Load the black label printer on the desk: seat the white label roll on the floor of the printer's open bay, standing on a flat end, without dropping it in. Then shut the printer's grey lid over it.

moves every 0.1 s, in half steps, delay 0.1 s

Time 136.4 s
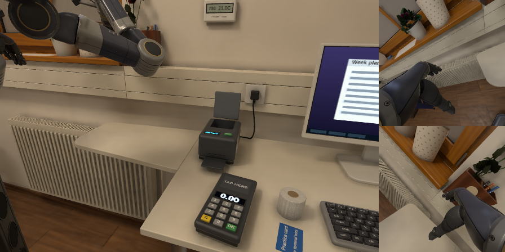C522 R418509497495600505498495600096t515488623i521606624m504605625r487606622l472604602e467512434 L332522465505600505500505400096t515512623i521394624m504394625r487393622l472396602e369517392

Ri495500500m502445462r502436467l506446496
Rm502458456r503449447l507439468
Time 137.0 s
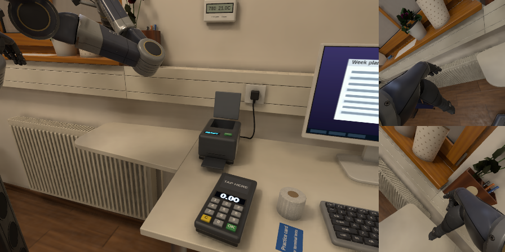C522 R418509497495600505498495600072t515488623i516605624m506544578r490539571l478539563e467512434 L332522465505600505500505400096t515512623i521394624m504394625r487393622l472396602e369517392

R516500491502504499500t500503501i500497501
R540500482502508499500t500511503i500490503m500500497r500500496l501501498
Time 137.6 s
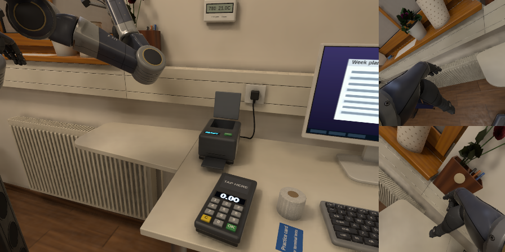C522 R434510490497600509510491599067t515491624i515602625m506544574r490540566l479540559e469517423 L332522465505600505500505400096t515512623i521394624m504394625r487393622l472396602e369517392

R591502448508528491500t500499500e468566470
R588504446508530491500e456572492 L498500499
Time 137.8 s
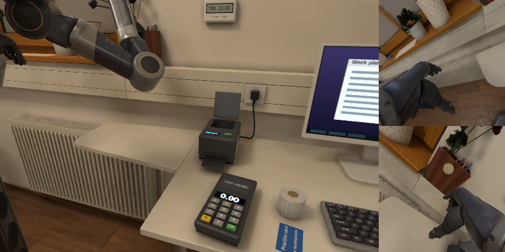C522 R445510485501599513520487597068t515490623i515603625m506544574r490540566l479539560e469521415 L332522464505600505500505400096t515512623i521394624m504394625r487393622l472396602e369517392

R586504445507532489500e454564499
R585506441505534490500e456554501
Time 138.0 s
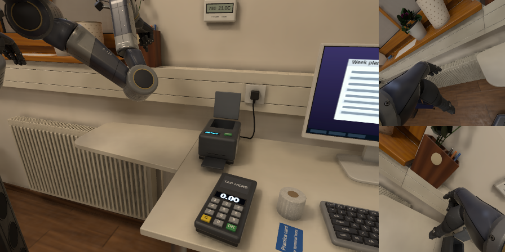C522 R455511480505599516531484594069t515490624i515603625m506544574r490540566l479539560e464529414 L332522465505600505500505400096t515512623i521394624m504394625r487393622l472396602e369517392

R582506440505536490500e458546500
R580506441505536488500e462538499
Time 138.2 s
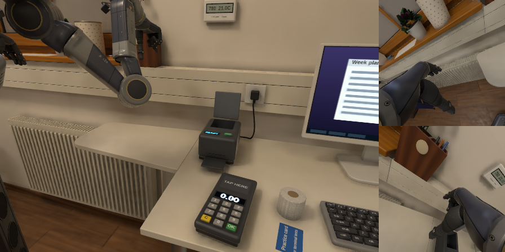C522 R465511474511598517542480589069t515490624i515603625m506544574r490540566l479539560e459536413 L332522465505600505500505400096t515512623i521394624m504394625r487393622l472396602e369517392

R579504443505536488500e466532500
R577506444505536490500e469528501
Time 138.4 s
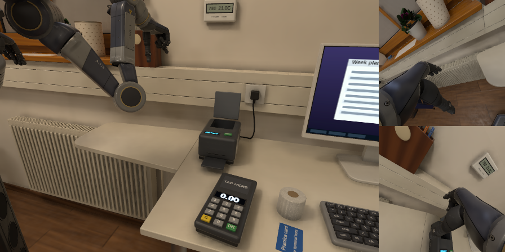C522 R474512467517597517553476582069t515490624i515603625m506544574r490540566l479539560e455540413 L332522465505600505500505400096t515512623i521394624m504394625r487393622l472396602e369517392

R575506442506536492500e471526507
R574506440505536494500e474520518
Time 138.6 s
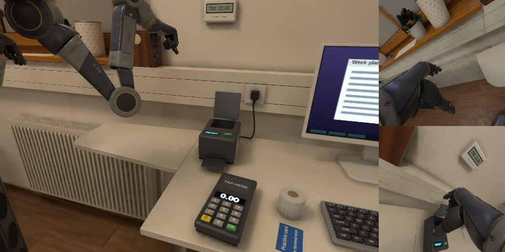C522 R483513461522596517563473573069t515490624i515603625m506544574r490540566l479539560e451543413 L332522465505600505500505400096t515512623i521394624m504394625r487393622l472396602e369517392

R573504438503538497500e477514528
R573504436504538499500e481506533
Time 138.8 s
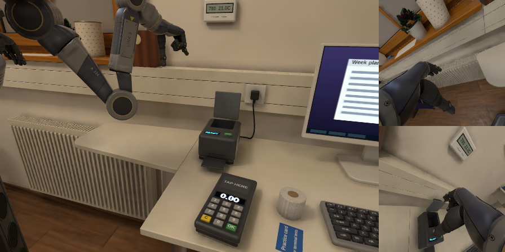C522 R491514455526595515572471563069t515490624i515603625m506544574r490540566l479539560e448545415 L332522465505600505500505400096t515512623i521394624m504394625r487393622l472396602e369517392

R570506435504536499500e486504536
R568508434504536499500e490500536
